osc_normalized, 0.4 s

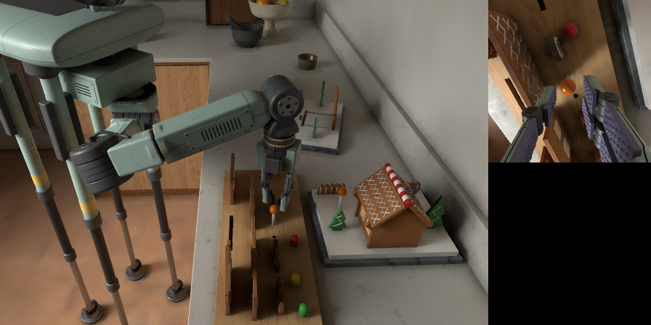R 688 -44 104, 0 0 -100, 98 20 0, 31. Base. Camera 977 -648 682, -43 69 -59, 85 53 0

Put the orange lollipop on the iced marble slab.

[-0.011, -0.007, -0.108, 0.000, 0.000, 0.000, 0.49, 0.000, 0.000, 0.000]
